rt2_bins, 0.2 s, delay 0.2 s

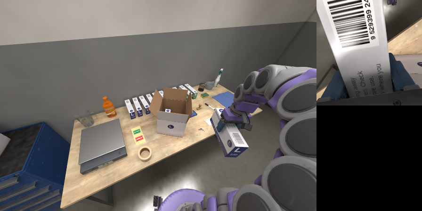R 387 -183 431, -1 0 -100, 0 100 0, 57. Base. Head 3 42. Camera 56 142 880, 74 4 -68, 5 -100 0

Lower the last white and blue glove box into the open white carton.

0 128 129 128 128 128 128 126 157 116 136 128 128
